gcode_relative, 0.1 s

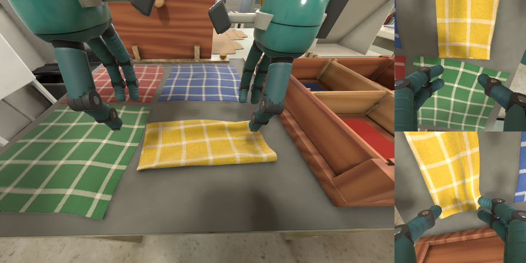R 368 -95 78, 0 0 -100, 99 -13 0, 54, tips 0 -37 146, 12 34 147, -12 34 147. L 353 118 96, 0 0 -100, -99 -11 0, 51, tips 0 35 146, 12 -33 147, -12 -32 147. Base. Head 0 48. Camera 186 0 218, 67 0 -74, 0 -100 0

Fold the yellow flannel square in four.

T1 G91 G1 X-0.1 Y4.3 Z1.2 A-0.1 B0.0 C-4.0 S42.8
T1 M100 (thumb) 0.0 -5.3 2.0
T1 M100 (index) 0.0 2.6 1.0
T1 M100 (middle) 0.0 2.6 1.0
T2 G91 G1 X-0.7 Y11.3 Z4.4 A0.0 B0.0 C-0.2 S40.9
T2 M100 (thumb) 0.0 5.2 -0.9
T2 M100 (index) 0.0 -4.4 -0.9
T2 M100 (middle) 0.0 -4.6 -0.9
